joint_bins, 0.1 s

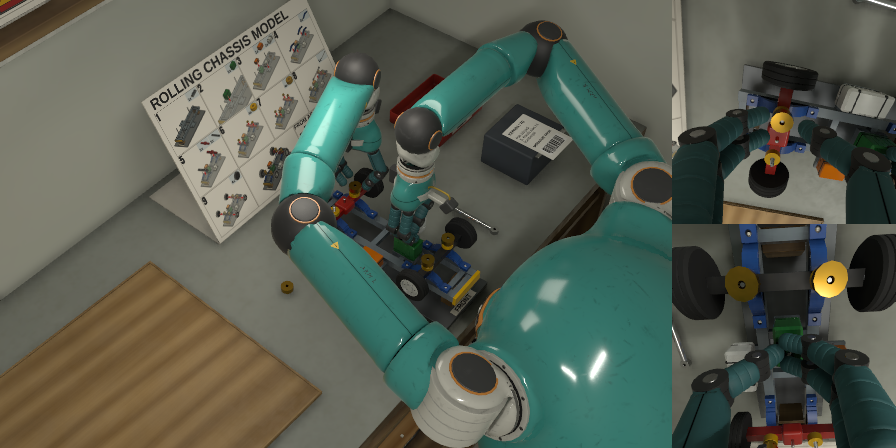R joints 119 54 -73 119 104 -89 -3, 391 -56 107, 0 0 -100, -8 100 0, 0, tips 0 -9 143, 12 3 143, -12 3 143. L joints 123 24 -71 65 -83 97 -98, 531 -72 130, 0 0 -100, -97 -23 0, 25, tips 0 22 146, 12 -21 147, -12 -21 146. Torso joints 406. Base. Camera -257 808 1315, 46 -49 -74, -73 -68 -1

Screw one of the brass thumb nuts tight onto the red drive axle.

129 128 128 128 129 128 128 0 128 128 128 128 128 128 128 128 128 131 128 124 127 132 126 169 53 128 128 128 128 128 128 128 128 128 127 128 128 128
